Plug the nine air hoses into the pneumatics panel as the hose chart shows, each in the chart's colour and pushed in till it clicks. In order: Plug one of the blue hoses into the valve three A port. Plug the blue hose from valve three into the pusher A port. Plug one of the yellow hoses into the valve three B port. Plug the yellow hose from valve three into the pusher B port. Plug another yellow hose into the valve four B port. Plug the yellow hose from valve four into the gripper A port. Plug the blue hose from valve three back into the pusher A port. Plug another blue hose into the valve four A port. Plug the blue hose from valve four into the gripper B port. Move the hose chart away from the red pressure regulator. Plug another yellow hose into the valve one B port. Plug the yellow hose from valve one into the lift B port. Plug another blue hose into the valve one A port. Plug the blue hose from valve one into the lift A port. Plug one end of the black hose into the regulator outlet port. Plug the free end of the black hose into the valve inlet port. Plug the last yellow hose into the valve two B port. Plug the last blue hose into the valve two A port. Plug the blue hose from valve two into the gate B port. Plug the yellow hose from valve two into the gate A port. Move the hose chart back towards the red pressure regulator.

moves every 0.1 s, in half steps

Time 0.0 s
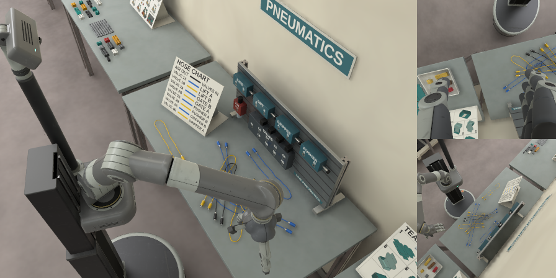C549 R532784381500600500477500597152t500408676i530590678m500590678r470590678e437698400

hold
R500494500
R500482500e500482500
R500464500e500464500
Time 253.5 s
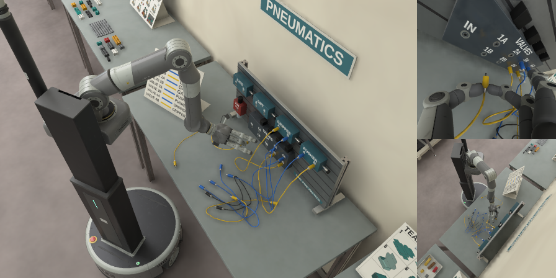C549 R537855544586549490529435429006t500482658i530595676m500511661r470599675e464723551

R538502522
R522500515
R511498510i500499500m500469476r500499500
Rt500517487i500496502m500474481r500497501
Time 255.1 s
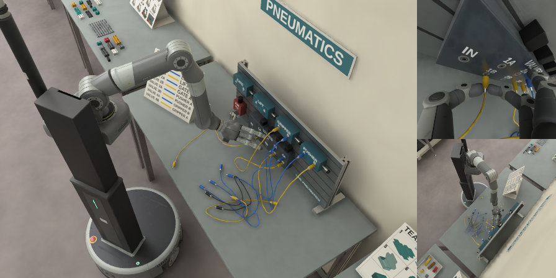C549 R548855550588548494530436429006t500482658i530594676m500511661r470594676e465726553

R506498499508482482500t500515490m500477485
R506498499509478479500t500517488m500474482
R504498499509476477500t500519487m500472479
R504496499511474477500t500520485m500469476
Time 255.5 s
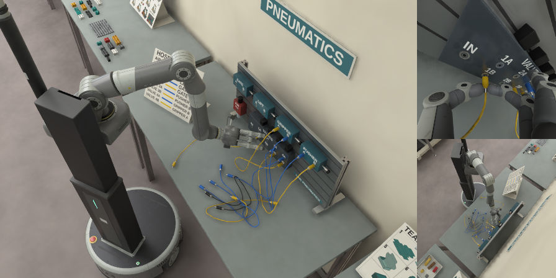C549 R549855549593535510531435430006t500483658i530595676m500512661r470595676e469734543

R504498501511474477500t500521485m500467474
R505498503511476477500
R508498506510480481500
R508498508507486486500
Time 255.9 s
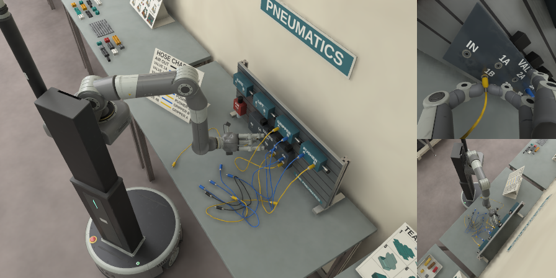C549 R549855549594519527533436431006t500483658i530595676m500512661r470595676e471744533

R511496512504492493500
R514496515
R516496517501496498500
R518496516
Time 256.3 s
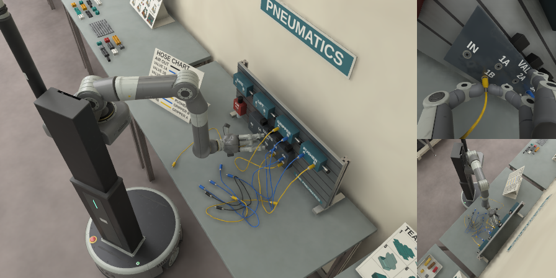C549 R549855549594516531534436431006t500483657i530595676m500512661r470595676e472746531

R519496518t500520486m500466473
hold
hold
R519494518
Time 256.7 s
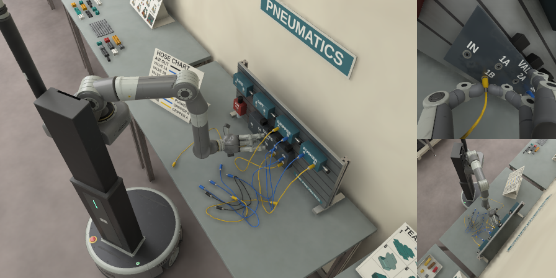C549 R549855549594516531534436431006t500483657i530595676m500512661r470595676e472746531

R519494520
R518494523
R518494523
hold
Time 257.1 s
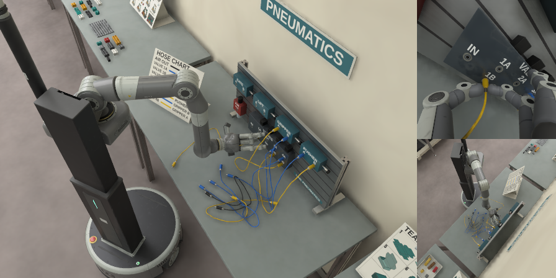C549 R550855551594516531534436431006t500483657i530595676m500512661r470595676e472746532

hold
R513498513
R511498512t500511494m500481489
R509498510t500500501m500499500
R504498507t500498500m500501500
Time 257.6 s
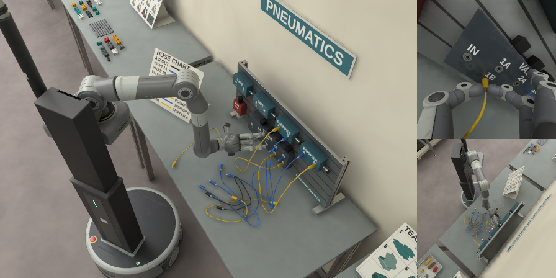C549 R550855551594516532534436431006t500482657i530595676m500512661r470595676e472746532

R499498504t500497500m500503500
R486492501t500495500m500504501
R465484498500502500500t500492500i500509496m500510500r500509496
R442474491499504502500t500488500i500517491m500514499r500519490
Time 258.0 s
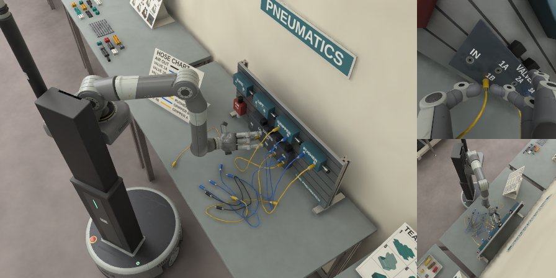C549 R545852551594516531534436431018t500477657i530599675m500518661r470599675e471744530

R424466483497506507500t500492500i500520488r500520489
R408460477495510512500i500519487r500515490
R394456470491514514500i500514490m500502500r500509493
R390452462492518516500i500510492e474418494
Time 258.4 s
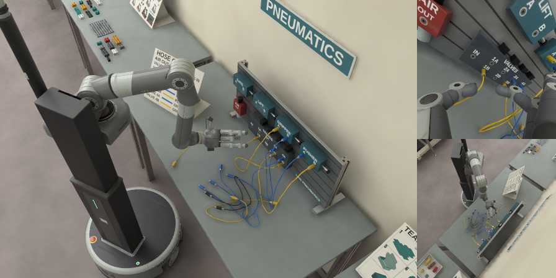C549 R523843544594527521534436431034t500470657i530621660m500528660r470615665e468729527

R393450456492518518500r500506495
R404474459493528524500i500502498
R416518468496546534500i500503497r500505496
R436558489499556539500r500505496
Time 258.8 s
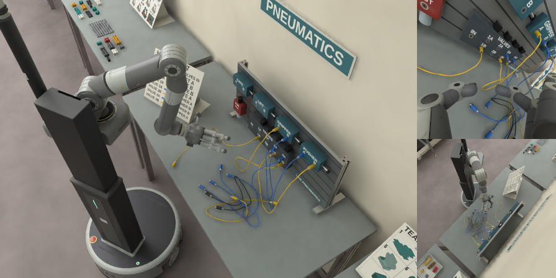C549 R503842536588547495528440425034t500470657i530622659m500527660r470619662e462714529

R455584502502562543500r500505496
R466586506508568541500r500505496
R466570504512570534500
R463544499514568525500e498500525
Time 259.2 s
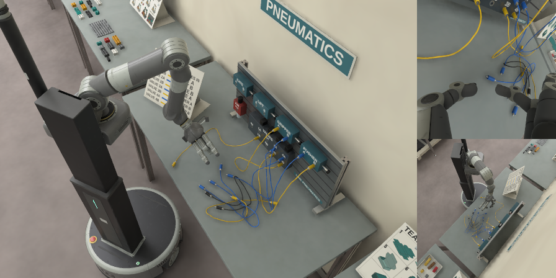C549 R495859536562569462501450413034t500470657i530622659m500527660r470623658e462715541

R463518492514568515500r500502498e495492512
R464496488512566505500e492484510
R466480486508564498500e488480511
R465470482503562493500e487478513
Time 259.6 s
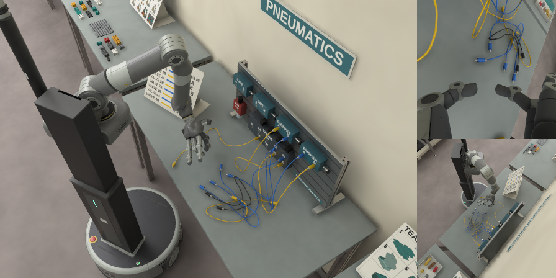C549 R486857532537574443460457419034t500470657i530622659m500527660r470623659e461712544

R466464479500560490500e485476516
R466462479497558488500e485478516
R465466484497558488500e489484513
R462474488495560489500e493492512
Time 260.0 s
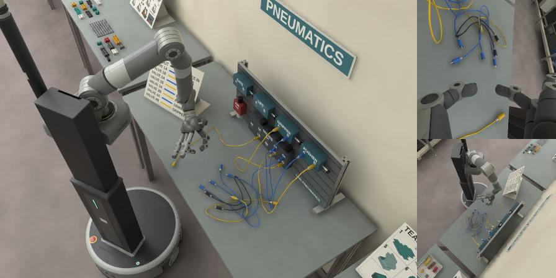C549 R477850527515571431425462445034t500470657i530622659m500527660r470623659e458707547

R463482490495562487500e497500513
R458494496495562487500e503508512
R455506502495560487500e509516512
R452522514497560486500t500505500i500503497m500495500r500502498e513528513
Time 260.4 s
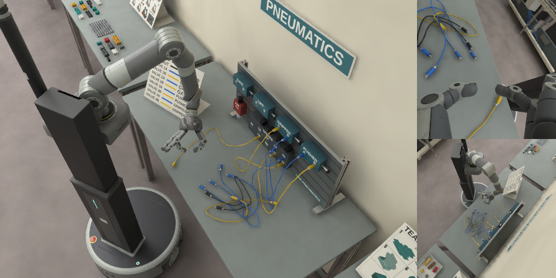C549 R467849527490568428405471486034t500470657i530622659m500527660r470623659e458708549

R446538525496560484500e516538517
R445548528496558482500
R447550529496554484500t500501500i500503497m500497499r500502498
R458542524497544488500t500507497i500500499m500487494r500499500
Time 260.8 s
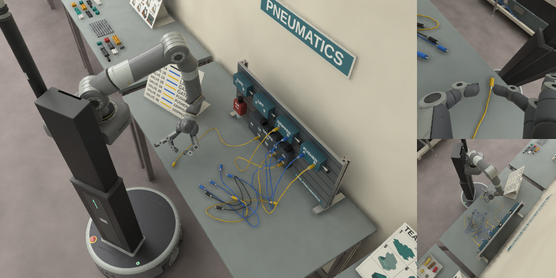C549 R455860533468568434406483528024t500475658i530621660m500522660r470622660e461717553

R473526515498528492500t500499500i500503497m500497499r500503497
R485512508499514496500t500506497i500501499m500489495r500501499
R492506502t500499501i500508493m500506503r500505496
R498502500500502500500i500505496m500506503r500505496
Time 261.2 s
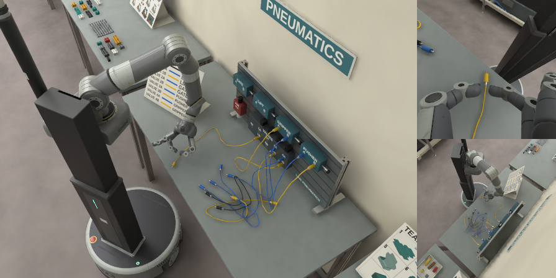C549 R452862535464569437408486537015t500478656i530621660m500516657r470620661e462720555

R500500500t500498502i500505496
Ri500502498
Rr500502498
hold
hold
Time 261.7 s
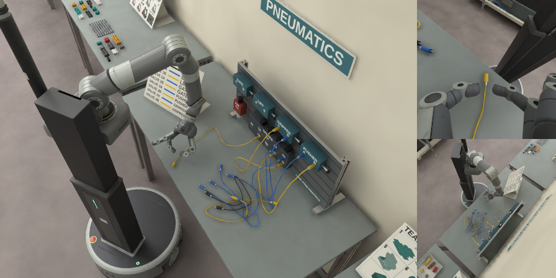C549 R452862535464569437408486538022t500476658i530623659m500522660r470625657e462720555

Ri500503497
R496508493
R488520482500504500500
R482532476502506500500e514524482
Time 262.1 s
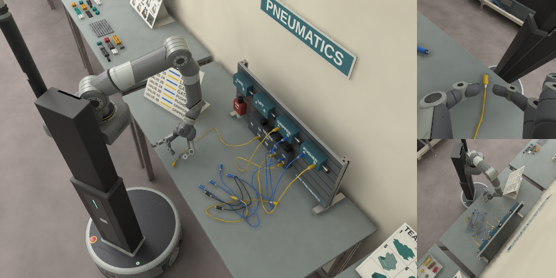C549 R450865533462569438409486540022t500476658i530622659m500522660r470625657e463722554

R481544474502504500500e517534484
R485546479500504500500e515538492
R494534491500502500500
R500520500
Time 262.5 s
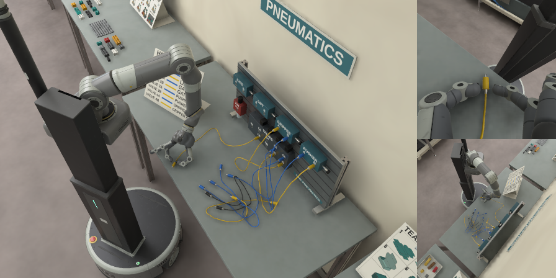C549 R448874529461569439410486542022t500476657i530622659m500522660r470625657e466729552

R500508500
Rt500503501i500502498m500496500
Rt500504501m500495500
Rm500495500
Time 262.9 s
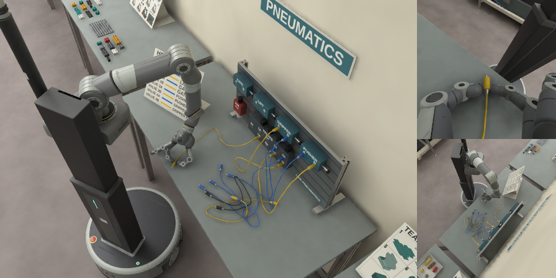C549 R448874529462569439410487542016t500479657i530622660m500518660r470625657e466730552

Rt500503501m500495500
Rt500502501m500495500
Rt500502501m500495500
Rt500503501m500495500
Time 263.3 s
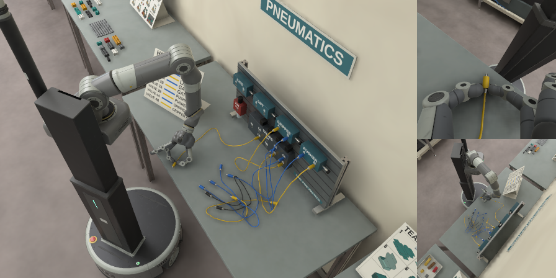C549 R448874529462569439410487541008t500482657i530621660m500513660r470625657e466730552

Rt500503501m500495500
Rt500502499m500494497r500499501
Rt500510494i500499500m500482488r500494505
Rt500517489i500496503m500471478r500493506
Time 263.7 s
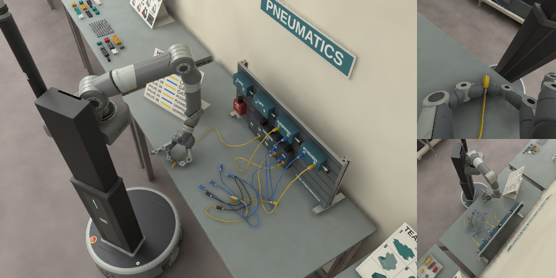C549 R448874529462569439410487541007t500482657i530619662m500512661r470622659e466730552

Rt500520487i500493505m500469474r500493506
Rt500521487i500494504m500467474r500492506
R498496500i500496503
R498484499r500492506
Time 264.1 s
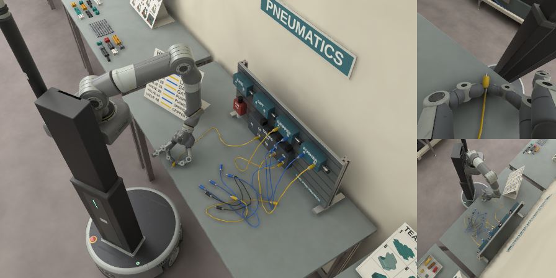C549 R448873529461569439410486541006t500483657i530607671m500512661r470617663e466729552

R500464498i500501499m500466473r500492506
R500448500t500519488m500468475r500492505
R500452500t500516490i500498501m500472479r500492505
R500464500t500513492i500499501m500477484r500492505
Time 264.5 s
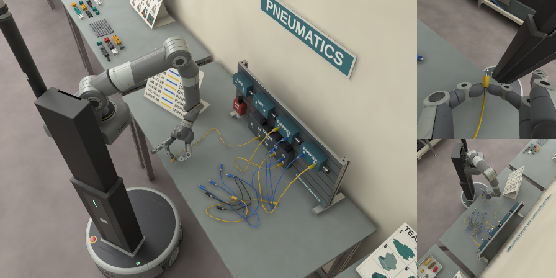C549 R448864529461569439410486541006t500483658i530603673m500512661r470607670e463720551

R500482500t500511494m500481488r500492505
Rt500510494i500504498m500482488r500492505
R500500500r500492504
Ri500503498r500495502
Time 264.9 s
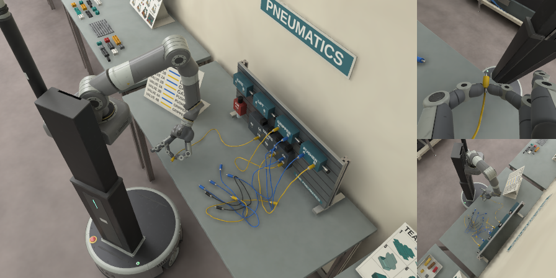C549 R448862529461569439410486541006t500483658i530605673m500512661r470598675e463718551

R500498502
R506494501498492500500r500497501
R516486498495484503500e497498513
R528474497489470507500e492496527
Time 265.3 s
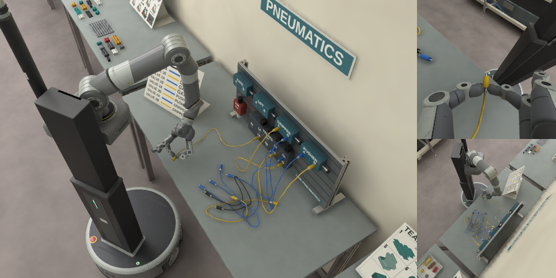C549 R450860528466567434407485534006t500483658i530605673m500512661r470595676e462718552

R540464497485456508500e484492547
R548456495483446506500t500511494i500503498m500480487e477486557
R552450494481440505500t500513492m500477484e473484558
R555448491478438503500t500515491m500474482e472482554
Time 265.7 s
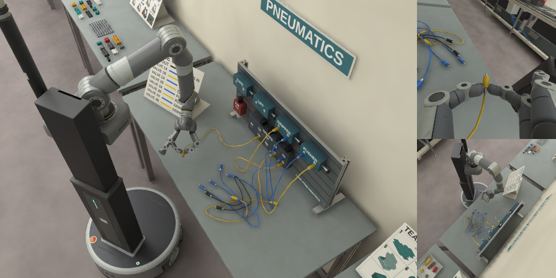C549 R462849527494556417402482495006t500483658i530605672m500512661r470594676e458715563

R559446490480438503500t500517489m500472479
R562444493482438500500t500519487m500469476
R569438496484438500500t500521486m500467473e470466521
R575434496486438501500e472454496
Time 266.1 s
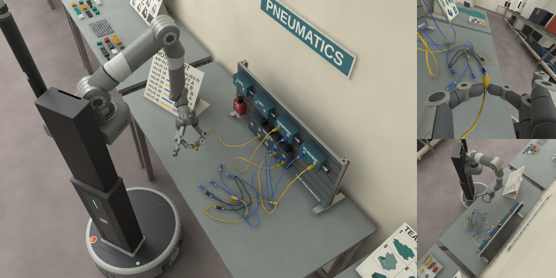C549 R478836526533545417414478453006t500483658i530605672m500512661r470594677e451708570

R582430497490440502500e472444476
R586426500493444504500e471436456
R589424503495448505500
R592426505496450509500
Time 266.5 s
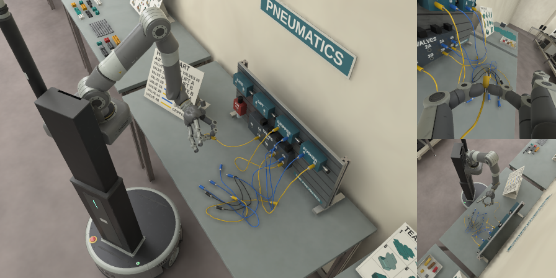C549 R498820526562544435441472424006t500483658i530605672m500512661r470594677e444694560

R592428507496450511500
R590432507497450513500
R584440509495448515500
R575454511494448516500e457456430
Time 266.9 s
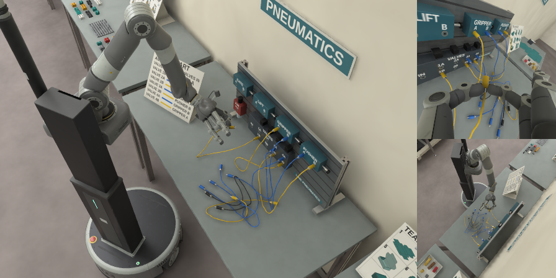C549 R518806529577550460477464410006t500482658i530605672m500511661r470594677e434680545

R562468510494448516500e466468436
R549484509492448516500e475478446
R537496510490450517500e485488452
R527506510488450517500
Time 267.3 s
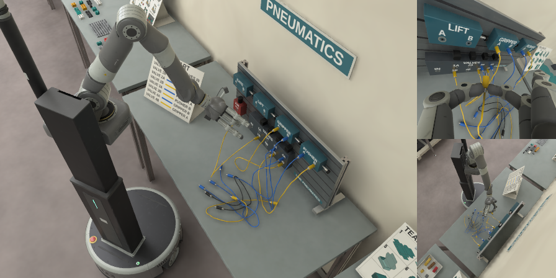C549 R528804532581557486516456412006t500482659i530605672m500511661r470594677e429676534

R523514511487452515500
R533516517486456511500
R547514526488464509500
R555508532493478506500
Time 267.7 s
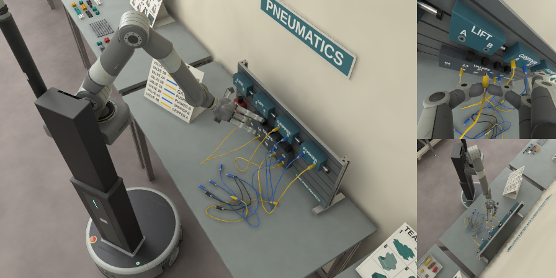C549 R537807537577563503544450426006t500482659i530605672m500511661r470594677e432678527

R555504534
R545500526
R529500518
R514498509500500500500m500469476
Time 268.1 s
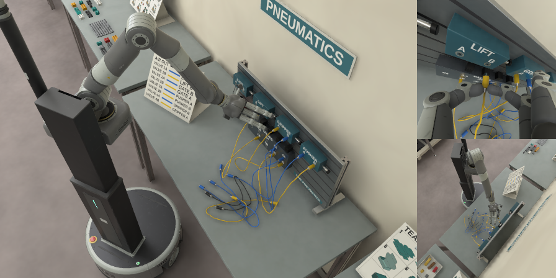C549 R546807543577564504546450427006t500482659i530605672m500511661r470594677e437682530

R505498505t500517488i500501499m500473481r500496501
Rt500514490i500499501m500478485r500493503
Rt500511493m500483489r500495502
Ri500503498r500500501
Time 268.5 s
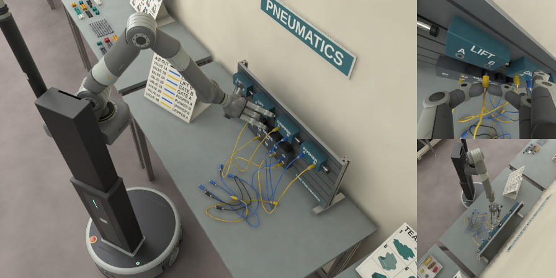C549 R546807543577564505546450427006t500482659i530603673m500511661r470589679e437682531

Rr500503499
Rr500504498
R500500500
hold
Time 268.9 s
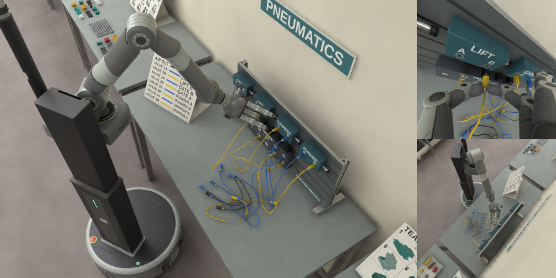C549 R546807543577564505546450427006t500482659i530606672m500511661r470592677e437682531

hold
Ri500499500m500484490r500502499
hold
hold
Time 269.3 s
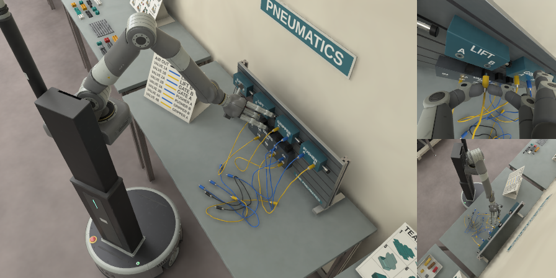C549 R546807543577564505546450427006t500482659i530604672m500511661r470594676e437682531

Ri500496502
Ri500495503
hold
Ri500496502
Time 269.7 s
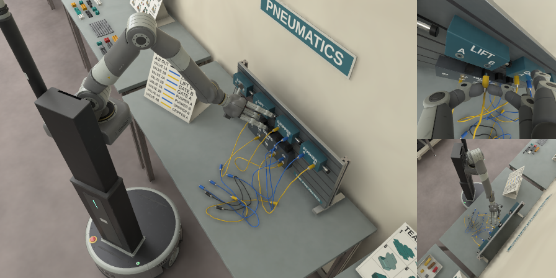C549 R546807543577564505546450427006t500482659i530600674m500511661r470594676e437682531

hold
hold
hold
Ri500498500
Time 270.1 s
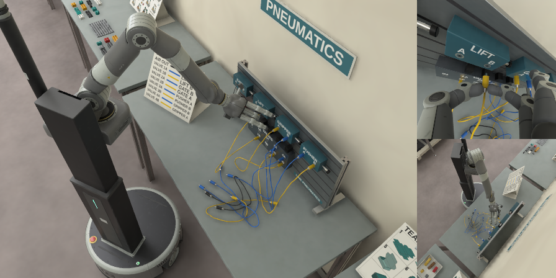C549 R546807543577564505546450427006t500482659i530598675m500511661r470594676e437682531

hold
hold
Ri500498501
hold
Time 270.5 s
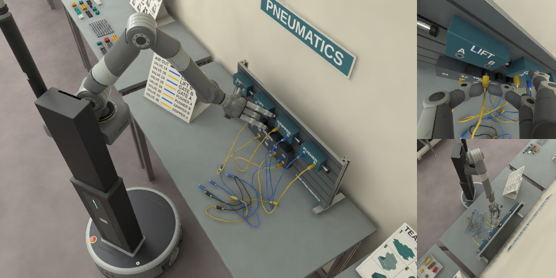C549 R546807543577564505546450427006t500482659i530595676m500511661r470594676e437682531

hold
hold
hold
R509500504
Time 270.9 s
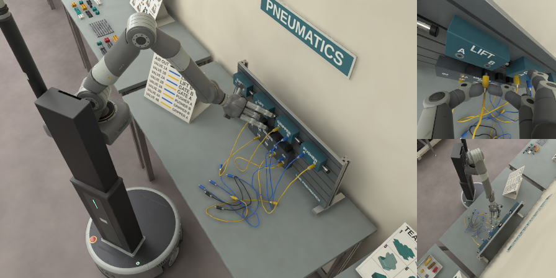C549 R546807543577564505546450427006t500482659i530594677m500511661r470594676e437682531

R516500506
R518502508
R516500508
R513500509
